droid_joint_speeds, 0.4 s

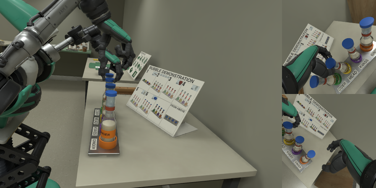R joints 136 69 -68 109 101 -99 28, 451 -256 1136, 0 0 -100, 95 30 0, 56, tips 15 11 124, 24 82 125, 7 83 125, -10 40 66, -22 39 60. L joints 146 34 -95 114 95 -75 63, 464 -7 1029, -1 1 -100, -94 34 1, 37, tips 16 -19 124, 25 -71 125, 6 -72 125, -10 -43 56, -22 -42 51. Torso joints 130. Base. Camera 385 -835 1231, 26 92 -30, 96 -24 12

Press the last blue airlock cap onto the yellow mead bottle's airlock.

[0.00, 0.03, 0.02, -0.01, 0.00, -0.02, -0.03, 0.41, 0.000, 0.000, 0.000, 0.000, 0.000, 0.000, 0.000, 0.000, 0.000, 0.000, 0.000, 0.000, 0.000, 0.000, 0.000, 0.04, -0.02, 0.08, -0.10, 0.09, -0.09, -0.07, 0.40, -0.003, 0.027, -0.002, -0.001, -0.026, 0.000, 0.000, -0.030, 0.001, 0.001, 0.005, 0.009, -0.001, 0.001, 0.008, 0.000, 0.000, 0.000, 0.000]
